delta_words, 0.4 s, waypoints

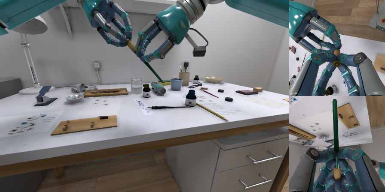R -3 -10 330, -71 68 20, -65 -52 -55, 8, tips 0 -10 120, 10 0 121, 0 11 122, -11 0 122. L -50 -52 342, 68 71 -18, -36 11 -93, 6, tips 0 10 122, 10 0 122, 0 -9 122, -10 0 122. Base. Head 6 17. Camera 941, 0 29 96, 100 0 0

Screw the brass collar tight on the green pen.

R down 1 tipaway 0 open 6t500496501i504500500m500504500r498500500 L up 1 tipaway 0 close 6t500485490i477501483m498523484r524501483 B500500500 E500500
